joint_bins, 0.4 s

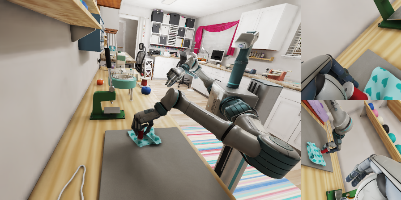R joints 126 56 91 134 -82 -53 31, 417 26 219, 54 17 -82, 26 90 35, 30, tips 15 25 122, 24 70 123, 6 70 123, -8 31 79, -18 32 70. L joints 140 89 51 128 -97 -90 87, 510 350 65, 14 9 -99, -93 -34 -16, 24, tips 16 -16 122, 23 -55 121, 6 -54 123, -8 -29 64, -17 -31 56. Torso joints 627. Camera 402 848 431, 13 -92 -37, -98 -19 11

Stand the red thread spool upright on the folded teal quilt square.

128 128 128 128 128 128 128 83 128 128 128 128 128 128 128 128 128 128 128 128 128 128 128 126 129 125 129 122 132 129 25 128 128 128 128 128 128 128 128 128 128 128 128 128 128 128 128
